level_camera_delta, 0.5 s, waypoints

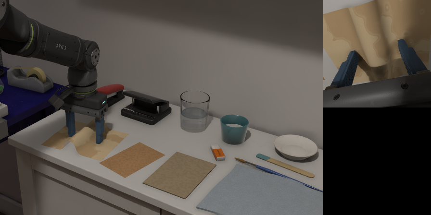R -181 653 1136, 0 100 0, -92 0 39, 72. Camera 666, 1 45 89, 100 -3 0

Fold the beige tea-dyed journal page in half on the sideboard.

R500502501500500500479
